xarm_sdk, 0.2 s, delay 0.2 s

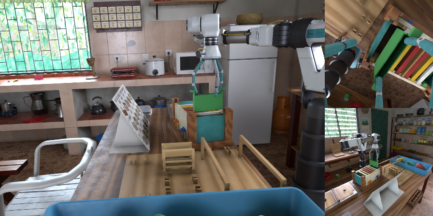R 414 -238 275, -1 0 -100, -22 -98 1, 113, tips 0 -58 199, 56 34 200, -56 34 200. Base. Camera 1018 672 496, -36 -90 -26, -92 38 -4
arm.set_servo_cartesian([413.7, -238.4, 274.7, 179.7, 0.3, -12.4])
arm.set_gripper_position(550)
arm.move_thumb(0.0, -57.9, 199.1)
arm.move_index(55.8, 33.9, 200.1)
arm.move_middle(-56.4, 33.8, 200.3)
base.move(0.0, 0.0, 0.0)

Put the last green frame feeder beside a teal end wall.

arm.set_servo_cartesian([416.9, -236.3, 250.1, 179.6, -0.2, -12.4])
arm.set_gripper_position(709)
arm.move_thumb(0.0, -58.1, 199.1)
arm.move_index(81.6, 37.8, 195.1)
arm.move_middle(-82.3, 37.6, 195.2)
base.move(0.1, 0.1, 0.0)
